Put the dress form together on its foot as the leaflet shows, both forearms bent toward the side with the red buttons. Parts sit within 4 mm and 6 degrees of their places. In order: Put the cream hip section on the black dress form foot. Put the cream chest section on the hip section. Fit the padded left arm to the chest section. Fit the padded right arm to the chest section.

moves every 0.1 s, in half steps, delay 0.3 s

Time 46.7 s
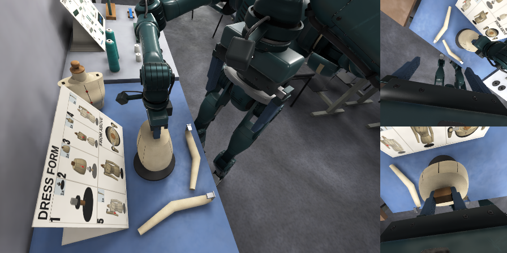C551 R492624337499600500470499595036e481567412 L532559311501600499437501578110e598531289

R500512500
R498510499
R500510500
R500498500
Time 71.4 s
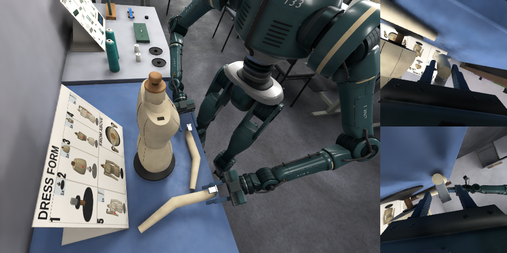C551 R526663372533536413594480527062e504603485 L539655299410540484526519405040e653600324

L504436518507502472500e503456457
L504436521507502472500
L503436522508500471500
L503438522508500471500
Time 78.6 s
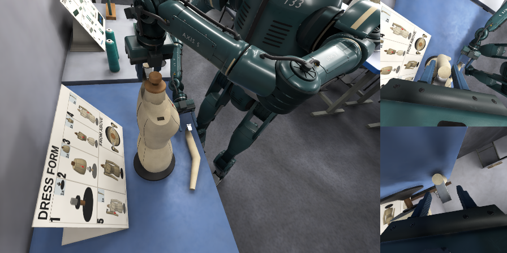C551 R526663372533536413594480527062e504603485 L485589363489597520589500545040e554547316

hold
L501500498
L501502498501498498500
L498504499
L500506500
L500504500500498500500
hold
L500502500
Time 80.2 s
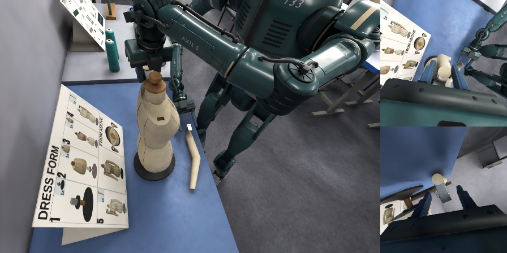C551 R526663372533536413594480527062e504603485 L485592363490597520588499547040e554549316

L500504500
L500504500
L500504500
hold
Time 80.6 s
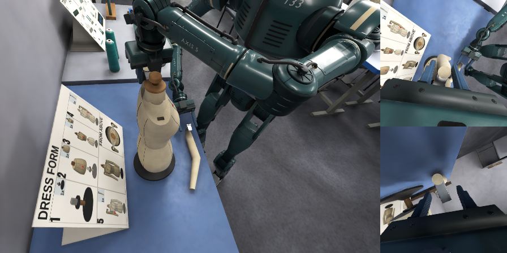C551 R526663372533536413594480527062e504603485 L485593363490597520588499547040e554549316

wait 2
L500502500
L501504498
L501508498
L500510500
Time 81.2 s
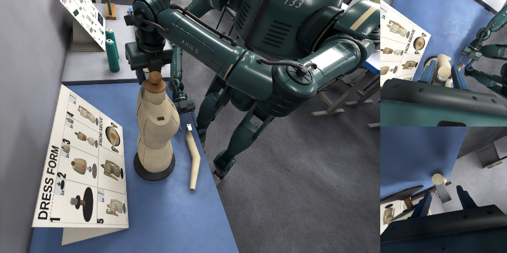C551 R526663372533536413594480527062e504603485 L485593363490597520588499547040e554550316

L500510500
hold
hold
hold
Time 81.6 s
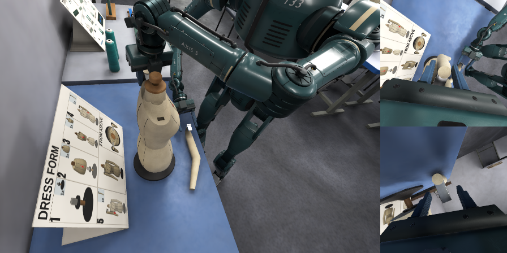C551 R526663372533536413594480527062e504603485 L485595363490597520588500547040e554551316

hold
hold
hold
L500506500
hold
hold
L500502500500500500522
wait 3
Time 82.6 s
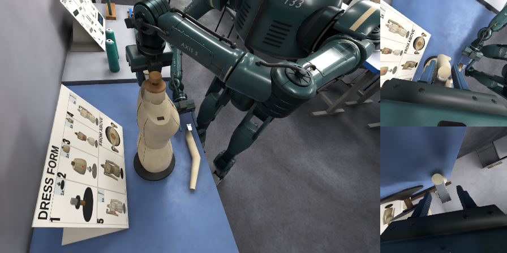C551 R526663372533536413594480527062e504603485 L485595363490597520588500547049e554551316

hold
R500500500500500500487 L501486498
L503470500
L504452501
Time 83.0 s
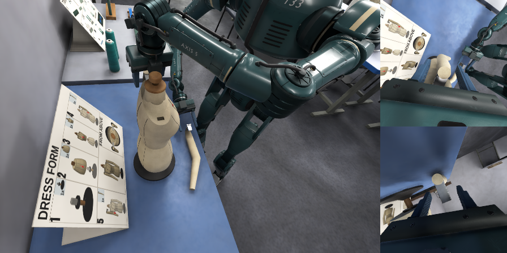C551 R526663372533536413594480527062e504603485 L485595363490597520588500547062e554551316

L510442503
L524436508
L541436512498500499500
L560452514497500498500
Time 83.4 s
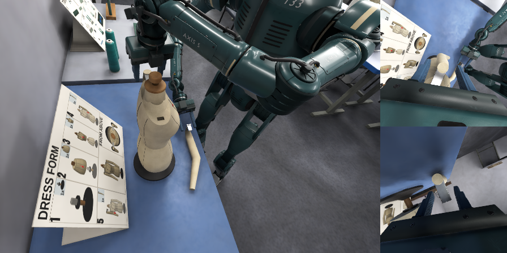C551 R526663372533536413594480527049e504603485 L486586364489597520588500547062e554546316

L576470513495500496500e529478469
L581488497495500496500e538486461
L580496479495500496500e543500458
L577502466495500496500e551504454
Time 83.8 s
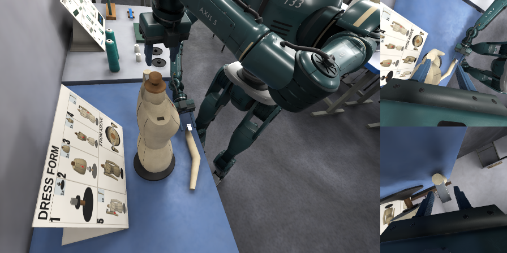C551 R526663372533536413594480527049e504604485 L498576366490598518588500547062e558541311

L574504457495500496500
L571504451494500495500
L571506449494500495500
L567508446495500496500
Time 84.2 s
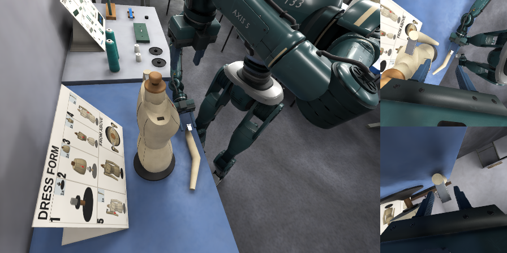C551 R526663372533536413594480527049e504603485 L517575358492599513588501547062e569541301

L566508445495500496500
L564508444495500496500
L561510441495500496500
L560512440
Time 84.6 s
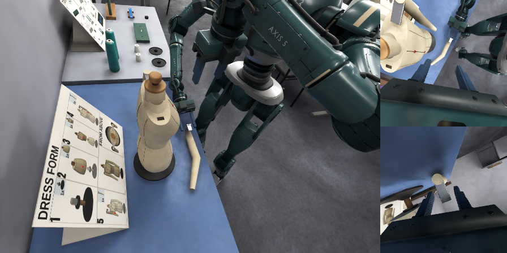C551 R526663372533536413594480527049e504603485 L531576347494599509588501547062e583543293

L560514440497498498500
L560514440495498496500
L560514440
L558518439497500498500e593502494
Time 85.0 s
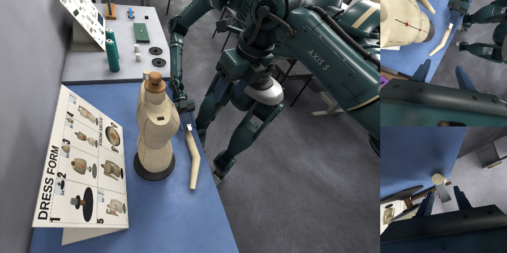C551 R526663372533536413594480527049e504603485 L543579335495600507588501548062e601545287

L556518437497500498500
R501504498 L555516439496500499500
R501506496 L556518437496500499500
R502510494 L554520438497500498500
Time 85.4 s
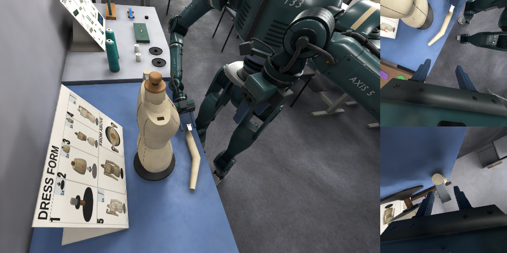C551 R526663372533536413594480527049e504603485 L557583320497600504588501548062e620546286

R502512494 L554518438497500498500
R503516492 L555518436
R503518490498502499500 L555518436497500498500
R503518490 L554520438
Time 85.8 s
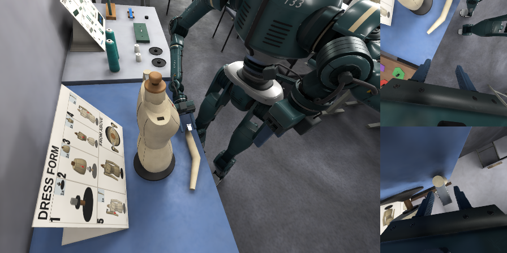C551 R527665371533536413594480527049e505605483 L568587307498600502588501548062e638547289

R502518491 L552522439
R502518494 L549520444498500499500
R502514494 L541518451
R502512494 L530514462497500500500
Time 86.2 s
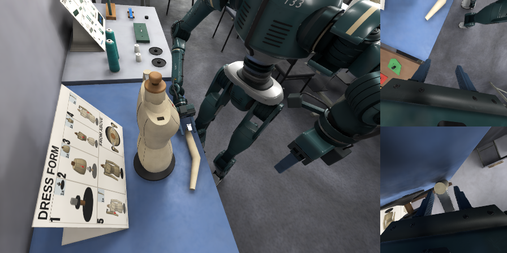C551 R527669369533535412594479527049e509608481 L580591293499600501588501548062e653546295

R501508496 L521510473
R500504497 L512504484498500499500
hold
hold
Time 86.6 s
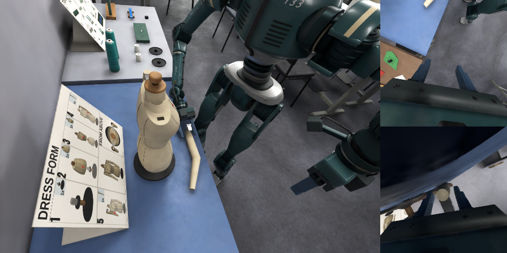C551 R528672368533536412594479527049e510609479 L586594286499600500588501548062e659544299

L499500502
hold
hold
R500500500500500500460
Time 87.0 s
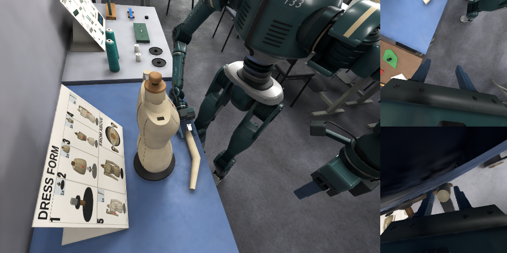C551 R528672368533536412594479527049e510610479 L586594285499600500588501548062e659544299

R500500500500500500460
R500500500500500500460
R500500500500500500490
R500500500500500500490
R500500500500500500490
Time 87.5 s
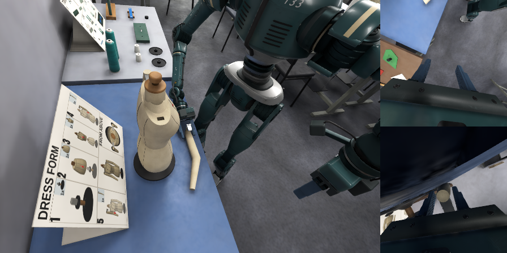C551 R528672368533536412594479527040e510610479 L586594286499600500588501548062e659544299

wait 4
R500486500503500500500
R500474500507500501500
R500466500508500503500
R500466500506500502500
R500466500506498502500
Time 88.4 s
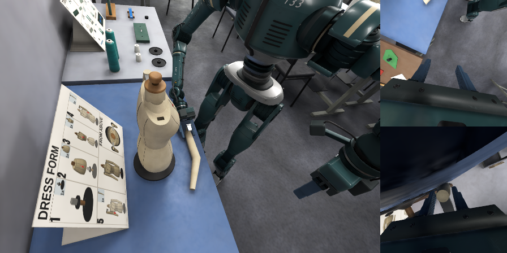C551 R528669368532538413594479526040e506607479 L586594286499600500588501548062e659544299

R500470500506498502500
R498482499
hold
hold
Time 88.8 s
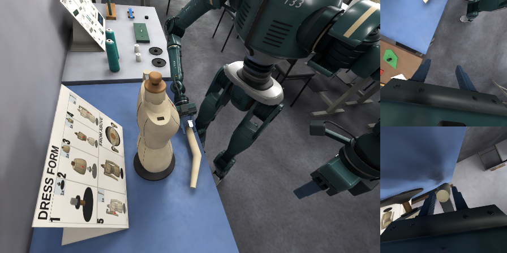C551 R528662368532543416595480525040e496600479 L586594286499600500588501548062e659544299

hold
R504484495504502501500
R509468489510502503500
R508456483515504504500e420438437
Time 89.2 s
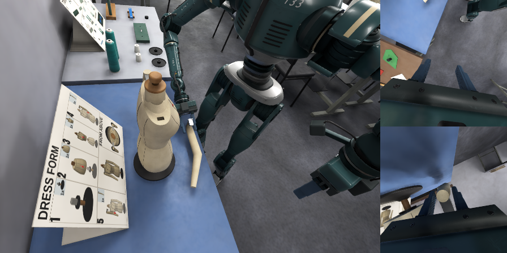C551 R527661368532543416594480526040e495600478 L586594286499600500588501548062e659544299

R509450482520504503500e424430425
R510438480525506504500e431422416
R513428477529506505500e441416403
R515424474532508505500e453412395
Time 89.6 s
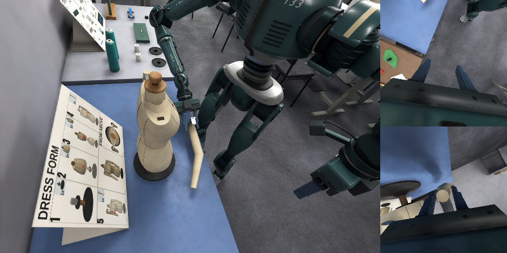C551 R529653365528553420596479520040e480588466 L586594286499600500588501548062e659545299

R517424475535510504500e468410391
R515426474533512503500
R517430472532514502500
R517436472530516501500
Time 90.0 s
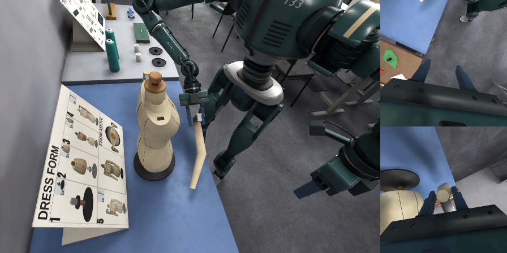C551 R532635360520574436598479507040e470569445 L586594285499600500588501548062e659545299

R515438474530516501500
R512442474530518498500
R512446474528520497500
R514452475528520497500
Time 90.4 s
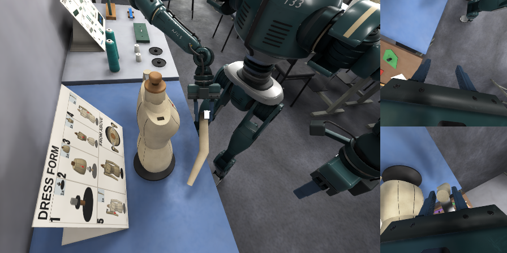C551 R535622354513587452598481490040e471552425 L586594286499600500588501548062e659545299

R516454477528520497500
R514458478526522495500
R512460479524524496500
R510462477524524496500 L500500500
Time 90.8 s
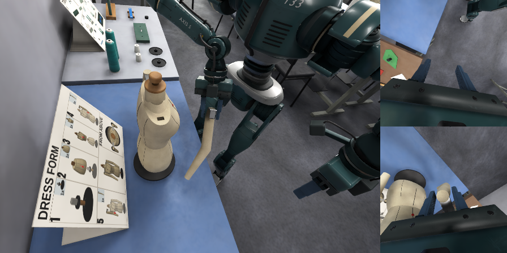C551 R538612350509594468595482474040e476540413 L586594286499600500588501548062e659545299

R512464479522526494500
R509466479521528493500
R506468479518528494500
R505470481516528492500
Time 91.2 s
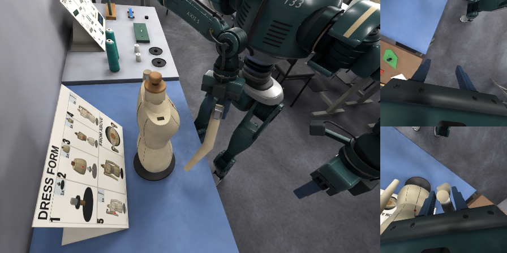C551 R541603345509599486586485451040e482536405 L586594285499600500588501548062e659545299

R503472480516530492500
R502474481513530493500
R501476483512530494500
R498478483511532493500
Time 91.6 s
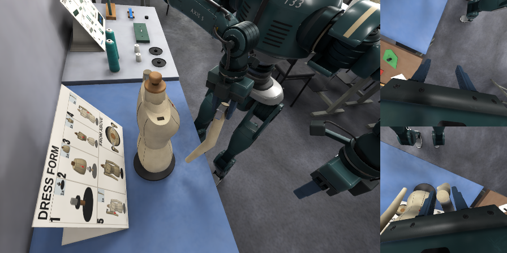C551 R541597341512599496574488434040e487534400 L586594286499600500588501548062e659545299

R498480483509534492500
R497484485508534493500e506492495
R495484484508534493500e505492497
R495486484505532494500e503492500
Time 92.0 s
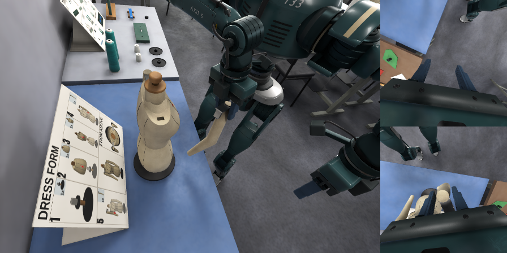C551 R541593337517598501555491417040e489534398 L586594285499600500588501548062e659545299

R494488485505534494500
R493490487505534494500
R491490485503534492500
R491490485502534494500
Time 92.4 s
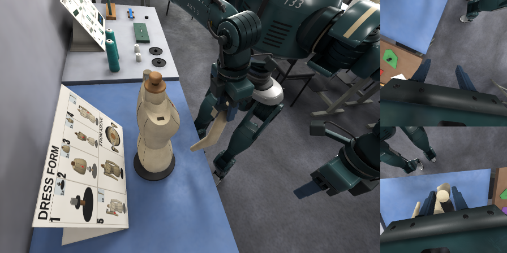C551 R540589334523597500529493405040e490532397 L586594285499600500588501548062e659545299

R491492485501534496500
R491492485501534496500
R491492485502534494500
R488492486502534494500e496490505
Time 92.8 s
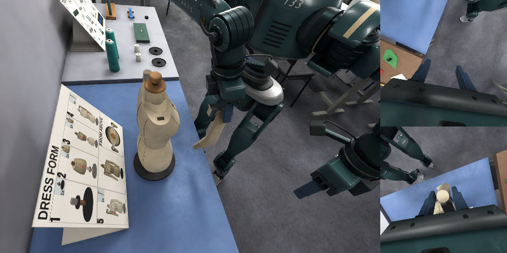C551 R539587330527596495503494400040e489532398 L586594285499600500588501548062e659545299

R488492486502534494500
R487492485501536496500
R486494482501536496500
R485494481502534497500
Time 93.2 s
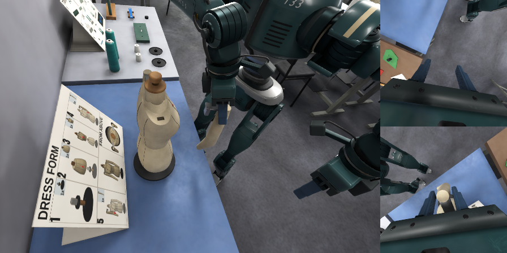C551 R537586328529595490480496402040e488531400 L586594285499600500588501548062e659544299

R485494481502534497500
R485494481500534497500
R483494479500534497500e502488501
R480496477500534497500e504484501
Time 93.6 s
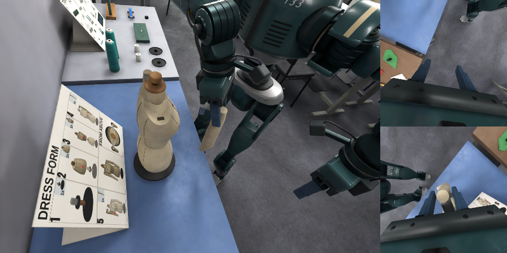C551 R533584323528595483452498412040e487530400 L586594285499600500588501548062e659544299

R480496474501536498500e507488498
R480496474501536498500
R477496474500534500500
R474498475500534500500
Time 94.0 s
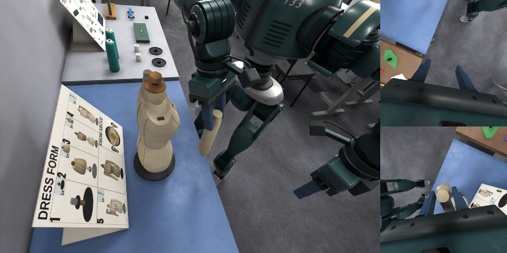C551 R529584318525594477433499426040e488528400 L586594286499600500588501548062e659545299

R470498474500534500500
R464500477500534500500
R461502482500536500500
R453504486500536500500e500490503
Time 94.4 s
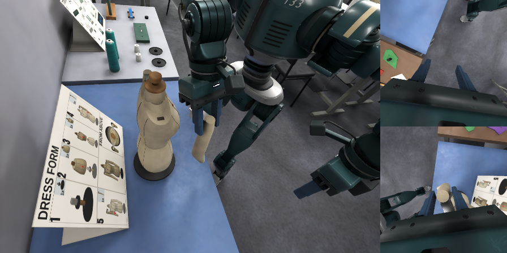C551 R523583312517594471415500448040e490527399 L586594285499600500588501548062e659545299

R446504488499534502500
R441506494499532502500
R440510502500528500500
R446510504501522498500
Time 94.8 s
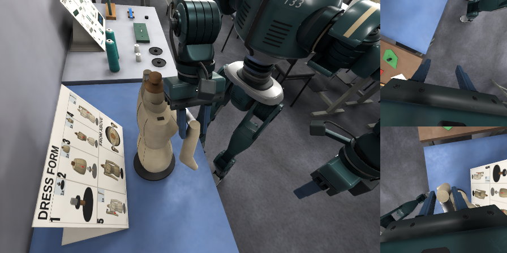C551 R512584309509594468404500472040e490526399 L586594285499600500588501548062e659544299

R458508505500514500500
R476506504500508500500
R490502503
hold
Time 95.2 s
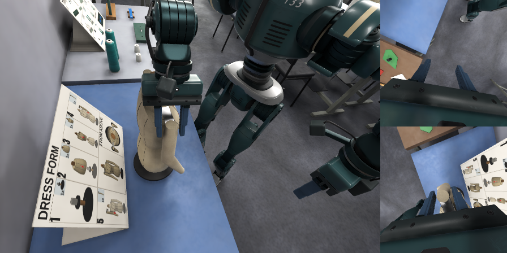C551 R502586309505594467401500486040e487527401 L586594285499600500588501548062e659544299

R500498500
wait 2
R503502500
R504504501500500503500
R503504502
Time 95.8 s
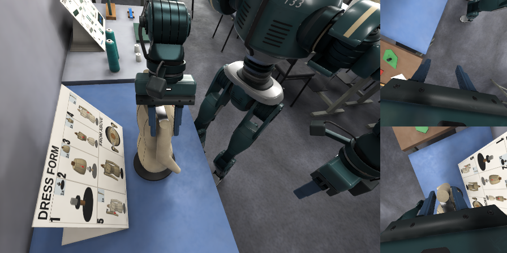C551 R501586310505594467401500487040e487527402 L586594285499600500588501548062e659544299

hold
hold
hold
R500502500
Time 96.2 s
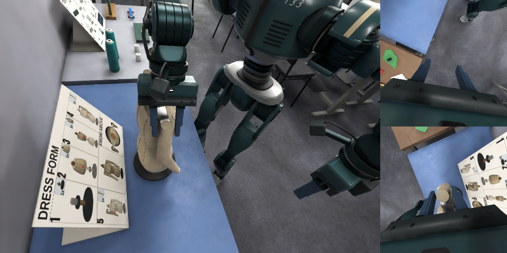C551 R501587310503594467401499487040e487527402 L586594285499600500588501548062e659544299

R500504500
R500506500
R500506500
R500506500
R500506500
R500508500
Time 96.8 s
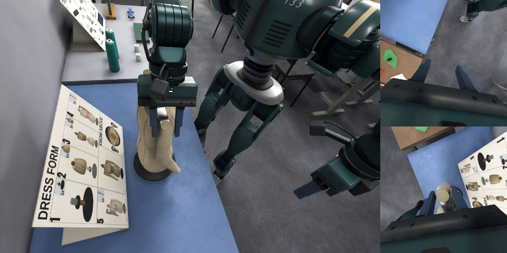C551 R501588310503594467401499487040e487527402 L586594285499600500588501548062e659544299

hold
R502504501
R502504501
R499506502
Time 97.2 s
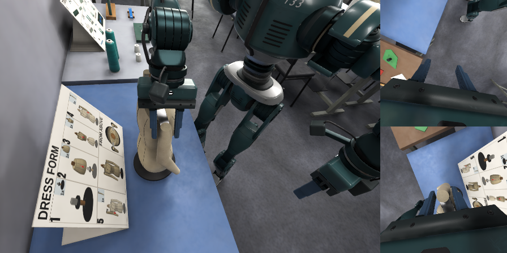C551 R501589310503594467401499487040e487528401 L586594285499600500588501548062e659544299

R499506502
R500506500
R500506500
R500506500
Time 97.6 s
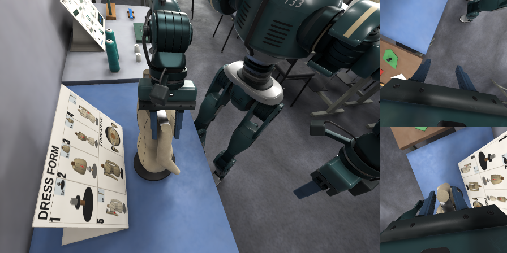C551 R501590310503594467401499487040e487529402 L586594285499600500588501548062e659544299

R500504500
R500504500
R500504500
R500506500
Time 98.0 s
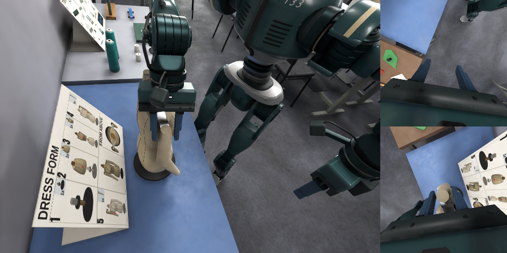C551 R501592310503594467401499487040e487529401 L586594285499600500588501548062e659544299

R500506500
R500504500
R499504502
R499504502
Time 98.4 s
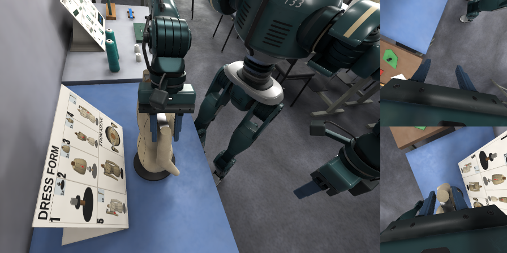C551 R501593310503594467401499487040e486530401 L586594285499600500588501548062e659544299

R500504500
R500504500
hold
R499504502
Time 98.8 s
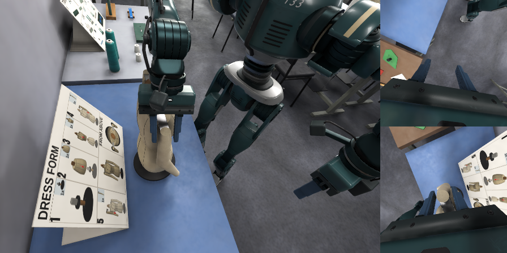C551 R501593310503594467401499487040e486530401 L586594285499600500588501548062e659544299

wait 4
R500504500
hold
R499506502
hold
hold
hold
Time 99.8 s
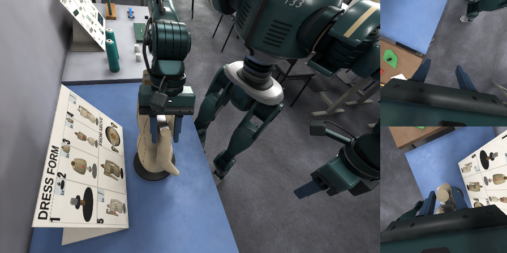C551 R501594310503594467401499487040e486530401 L586594286499600500588501548062e659544299

hold
hold
R500506500
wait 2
R500502500500500500522
R499504502500498500500
hold
R500498500
hold
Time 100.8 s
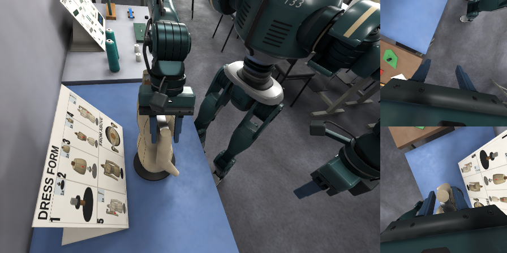C551 R501594310503594467401499487050e486531401 L586594285499600500588501548062e659544299

hold
hold
R500486500
R502470501
